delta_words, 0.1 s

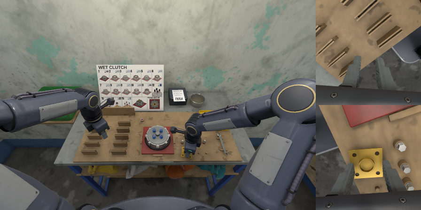R 151 678 335, 0 100 0, 23 0 97, 46. L -252 559 356, 0 100 0, 71 0 -70, 24. Base. Camera 722, 0 72 70, 100 0 0

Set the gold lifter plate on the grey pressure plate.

R down 7 near 3 tipaway 0 close 29 L right 0 tipaway 0 B500500500
